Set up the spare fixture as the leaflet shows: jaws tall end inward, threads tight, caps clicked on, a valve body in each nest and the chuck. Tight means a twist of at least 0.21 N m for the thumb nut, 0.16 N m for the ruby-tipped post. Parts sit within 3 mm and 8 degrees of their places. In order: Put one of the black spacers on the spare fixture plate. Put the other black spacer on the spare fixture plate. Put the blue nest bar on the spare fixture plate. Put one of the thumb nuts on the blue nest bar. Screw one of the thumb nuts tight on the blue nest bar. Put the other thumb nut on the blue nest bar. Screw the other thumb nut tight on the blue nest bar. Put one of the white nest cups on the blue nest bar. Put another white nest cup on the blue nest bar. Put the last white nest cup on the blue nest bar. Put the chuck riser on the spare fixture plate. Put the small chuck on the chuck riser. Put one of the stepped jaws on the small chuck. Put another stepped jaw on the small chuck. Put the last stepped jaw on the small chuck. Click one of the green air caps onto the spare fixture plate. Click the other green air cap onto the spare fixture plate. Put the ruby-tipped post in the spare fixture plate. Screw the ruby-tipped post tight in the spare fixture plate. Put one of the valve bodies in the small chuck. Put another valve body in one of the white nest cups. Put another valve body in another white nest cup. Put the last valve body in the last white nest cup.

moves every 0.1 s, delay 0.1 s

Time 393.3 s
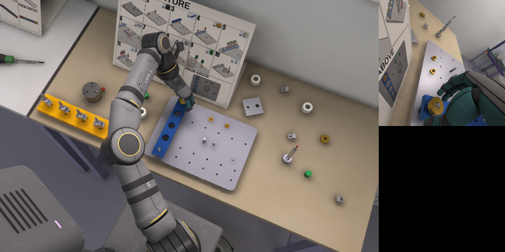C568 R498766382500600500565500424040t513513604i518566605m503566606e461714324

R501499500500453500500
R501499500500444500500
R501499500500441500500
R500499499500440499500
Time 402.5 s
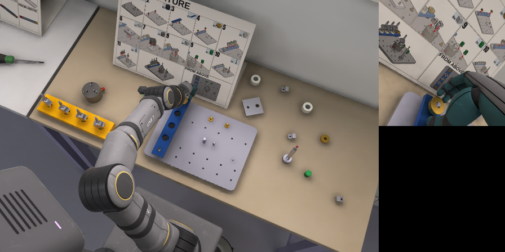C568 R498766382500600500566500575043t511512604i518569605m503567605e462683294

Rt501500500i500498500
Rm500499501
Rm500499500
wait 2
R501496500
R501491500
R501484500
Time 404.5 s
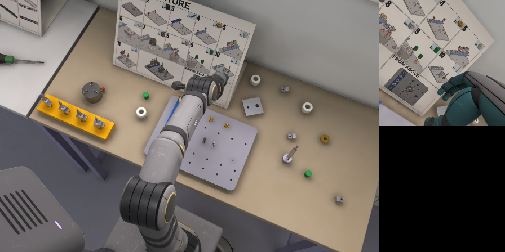C568 R523745378500600500554500584042t512512604i518567605m503567605e485673285

R559488490500491500500
R559489490500491500500
R559490490500490500500
R560492489500490500500
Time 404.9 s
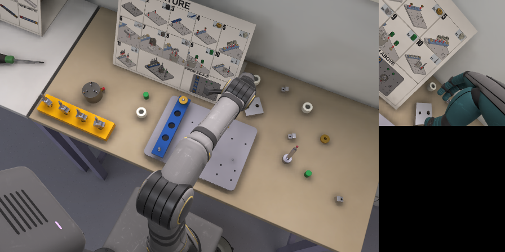C568 R544740374499600500543501590042t512512604i518567605m503567605e493674289

R560494487501489499500
R559497484501489499500
R557499482501489499500
R557501481500489500500
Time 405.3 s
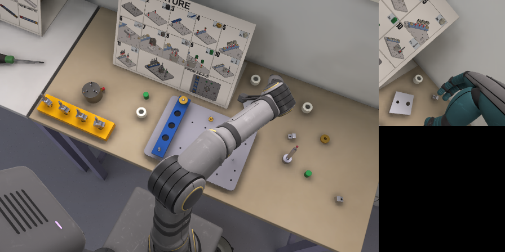C568 R563739370500600500532500595042t512512604i518567605m503567605e499677296

R557502481500489500500
R558503481500489500500e539523523
R557503480500490500500
R555504481500490500500
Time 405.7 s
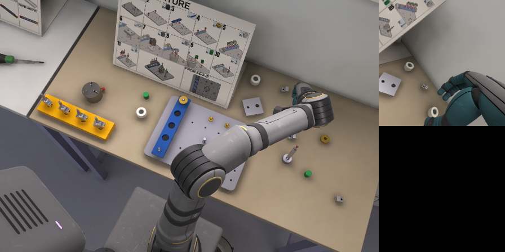C568 R581739364500600499520501598042t512512604i518567605m503567605e512683304

R553504481501490500500
R548504483501491500500
R543503485501492500500
R536502488500493500500
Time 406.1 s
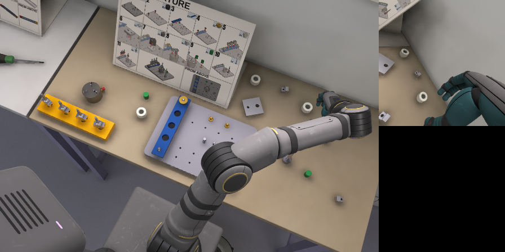C568 R596740359499600500510500599042t512512604i518567605m503567605e523691306

R530502490500494499500
R523502492
R517501494500497499500
R510501496
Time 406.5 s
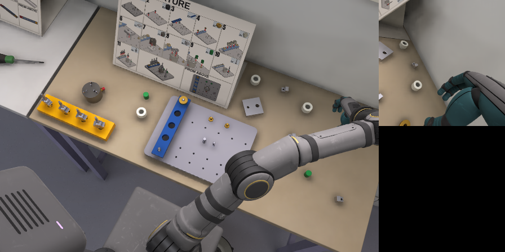C568 R607741355500600499503501600042t512512604i518567605m503567605e537701303

R505500498500499500500
hold
hold
hold
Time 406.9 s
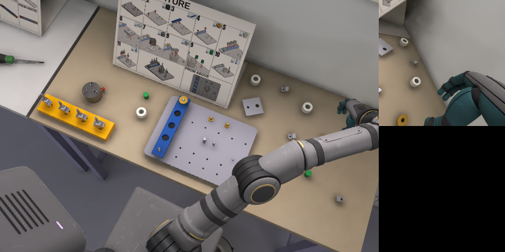C568 R609741354500600499502501600042t512512604i518567605m503567605e539703303

hold
hold
hold
R499500501
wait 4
R500501500
R500506500e500508501
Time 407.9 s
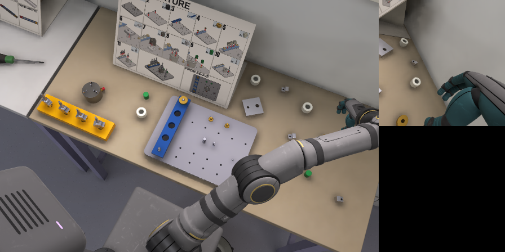C568 R609741354500600499502501600042t512512604i518567605m503567605e538703303

R500514500e500516501
R500524500e500524501
R500531500e499527501
R500534500e499528502
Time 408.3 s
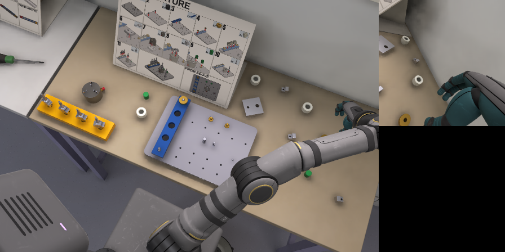C568 R609746354500600500502500600042t512512604i518567605m503567605e538707303

R500532500e499528501
R500529500e500528501
R500527500e500527500
R500526500e500527500
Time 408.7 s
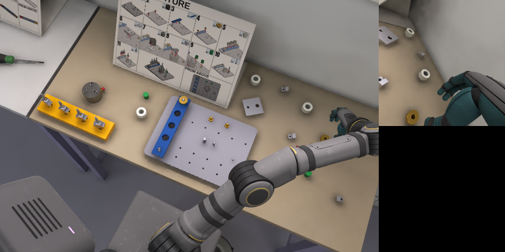C568 R609757354500600500502500600042t512512604i518567605m503567605e538716304

R500526500e500527500
R500526500e500527500
R500526500e500527500
R500524500e500527499
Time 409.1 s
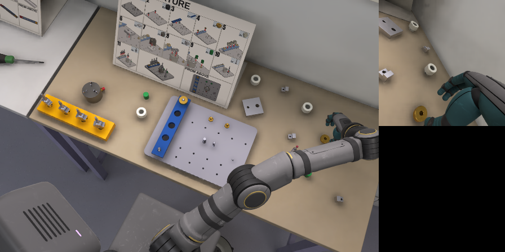C568 R609766354500600499502501600042t512512604i518567605m503567605e538724304

R500518500e501525498
hold
hold
hold
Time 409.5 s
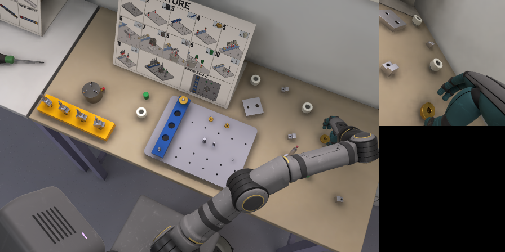C568 R609771355500600499502501600042t512512604i518567605m503567605e538732303

hold
R500502500
R500505500
R500509499501500500500
R500512499
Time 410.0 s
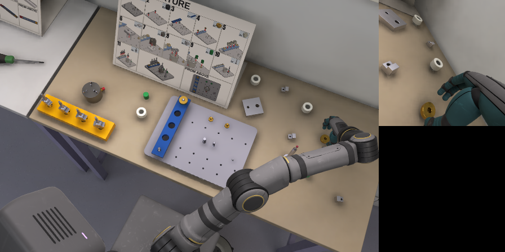C568 R609772354500600500502501600042t512512604i518567605m503567605e538733303

R500513499
R500512500
R500510500
R500508500
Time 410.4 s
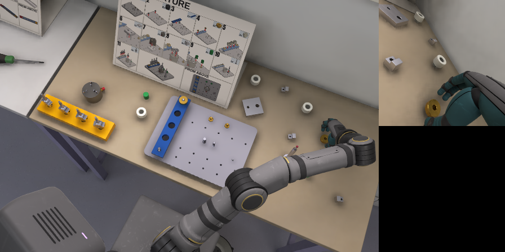C568 R609776354500600500502500600042t512512604i518567605m503567605e538732304

R500506500
hold
hold
hold
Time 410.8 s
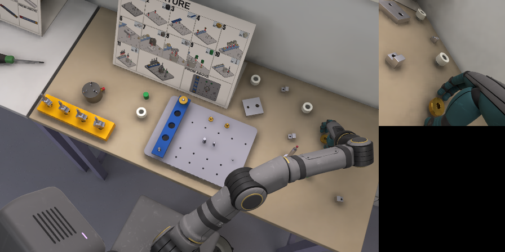C568 R609778354500600500502500600042t512512604i518567605m503567605e537732304

hold
Rt502512501i500491501m500491501
Rt502515501
Rt502513500i500491500m500490500
Ri500494499
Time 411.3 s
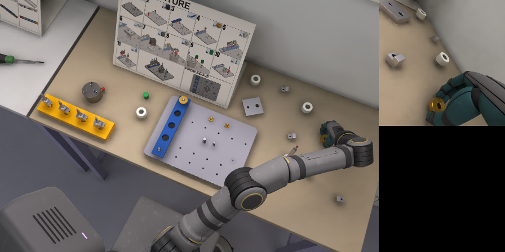C568 R609778354500600500502500600023t514524605i518559606m503559606e537732304

Rt501506499i500495499m501495499
Rt501510498i499492499m501494498
Rt500512497i499490498m501492497
Rt500513497i499489498m500491497
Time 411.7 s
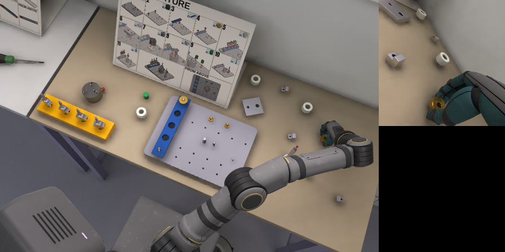C568 R609778354500600500502500600021t514523605i518557606m504557606e537732304

Rt499515496i499489497m500491496
Rt499516496i499489496m500491496
hold
hold
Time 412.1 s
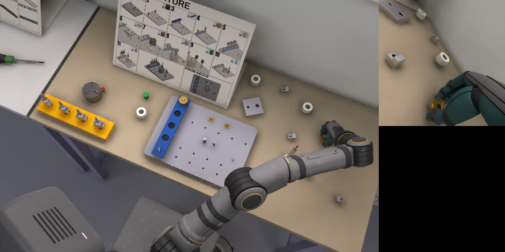C568 R609778354500600500502500600020t514522606i517555605m503555605e537732304

R500496499
R500492499
R499485499
R498479499
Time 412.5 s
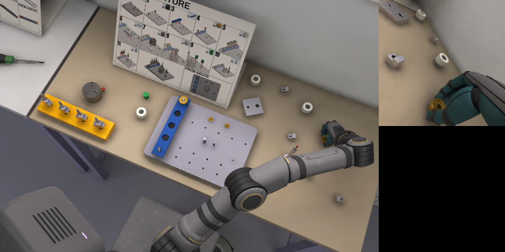C568 R609777354500600500502500600020t513522606i517554605m503555604e537732304

R498471499
R497465498
R495459498
R492454497500499500500
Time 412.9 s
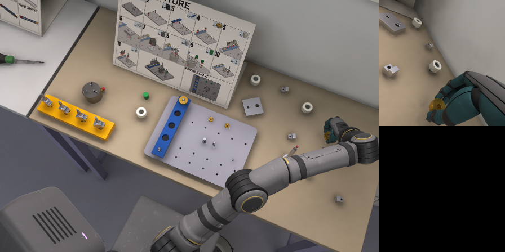C568 R608768354500600500502500600020t513522606i517554605m503555604e538731303

R483451499500497500500
R474452501500494500500
R463459504500490500500
R454467506500487500500e469473504
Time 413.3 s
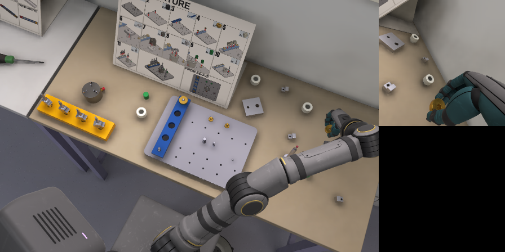C568 R603752353500600500498500600020t513522606i517554605m503555604e537729300

R448474507500486500500
R445477507500485500500
R444480507500484500500
R443483506500483501500
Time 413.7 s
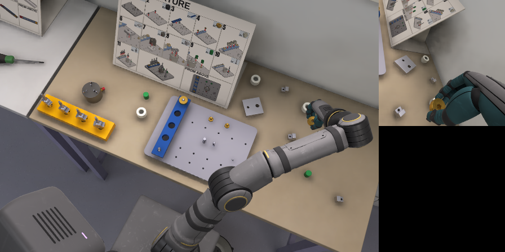C568 R586744356501600501482499598020t513522606i517554605m503555604e526719301

R443487505500481501500
R443490502499479501500
R446495499499477500500
R448498496499476500500
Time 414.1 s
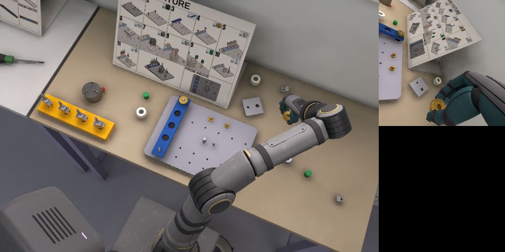C568 R566739357501600500459500591020t513522606i517554605m503555604e513710297

R451501495500475500500
R453502494500476501500
R454503494500476501500
R455503493499476500500
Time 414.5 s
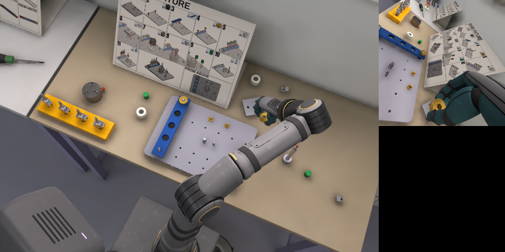C568 R550740355500600501436500577020t513522606i517554605m503555604e507706292

R455503494499476500500
R455503494499476500500
R455504494500476501500
R455504493500476501500
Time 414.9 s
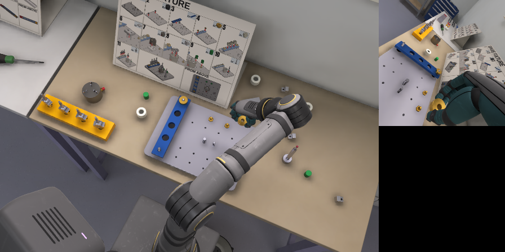C568 R535741353501600500418500557020t513522606i517554605m503555604e502704287

R455504493500476501500
R455504493499476500500
R456505493499476500500
R456506492500476500500
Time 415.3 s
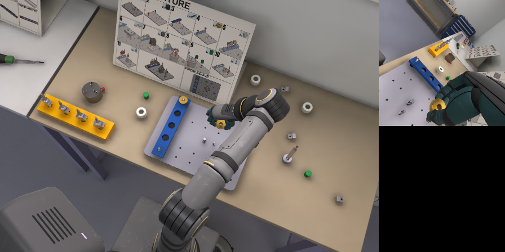C568 R520743351501600500406500533020t513522606i517554605m503555604e499703283

R455507491500475500500
R455508490500476500500
R455509490499476500500
R456510490499476501500
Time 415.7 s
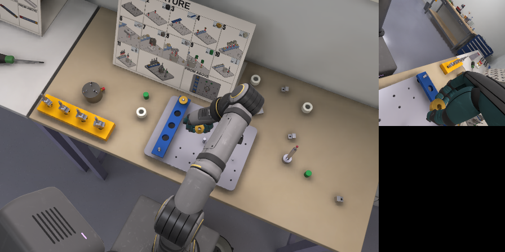C568 R506745348501600501400501506020t513522606i517554605m503555604e497702280

R456510490500476501500
R458511489500476501500
R459511489500477500500
R461511489500478500500
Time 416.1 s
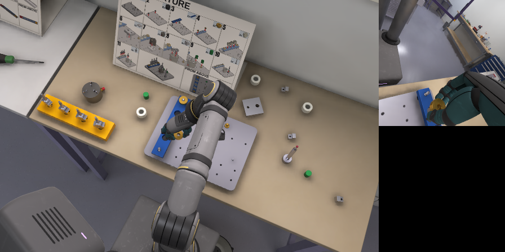C568 R493748345500600501402500482019t513522606i517554605m503555604e495701278

R466514491500481500500
R472518492500485500500
R482522495499490500500
R491523497
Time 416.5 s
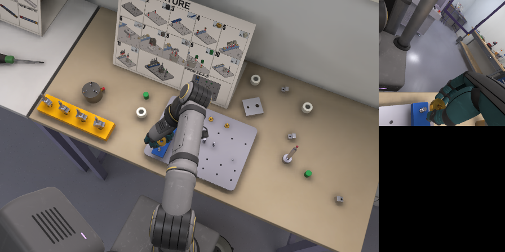C568 R482753342501600500407501462019t513522606i517554605m503555604e494701277

R497521499
R500516500500499501500
R500510500
hold
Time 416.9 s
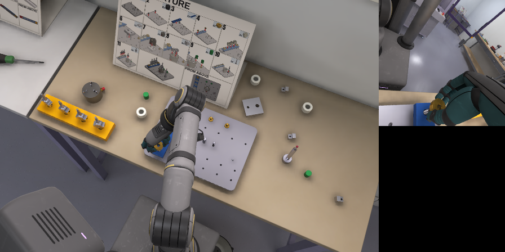C568 R480760341500600500409500459019t513522606i517554605m503555604e494701278

R501501501
hold
hold
R501499500
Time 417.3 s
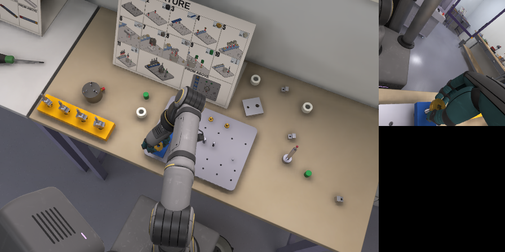C568 R480761341500600500409500459019t513522606i517554605m503555604e494701279

hold
hold
hold
R502499500
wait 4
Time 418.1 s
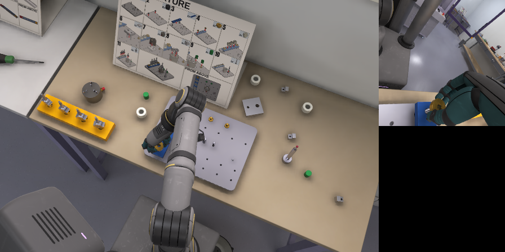C568 R481761341500600500409500459019t513522606i517554605m503555604e494701278

R500501499500500498500
R499502499501500496500
R499503499501500495500
R500504499501500495500
R500504500
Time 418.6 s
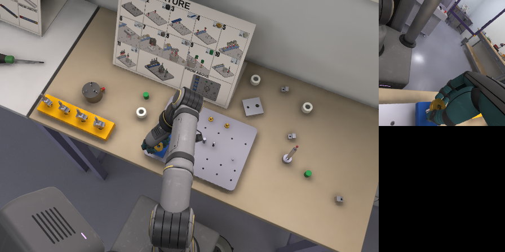C568 R480761341504600501409504459019t513522606i517554605m503555604e494701278

R500504500
R501503500
R501503500
R501503500
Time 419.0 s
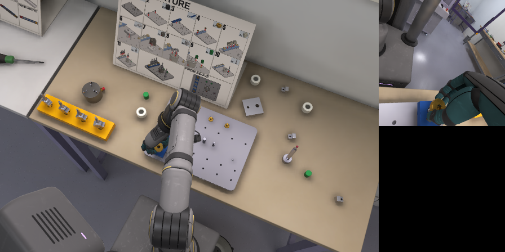C568 R480763341506600501409506459019t513522606i517554605m503554604e493701277

R501504500
R501504500
R501504500
R501504500
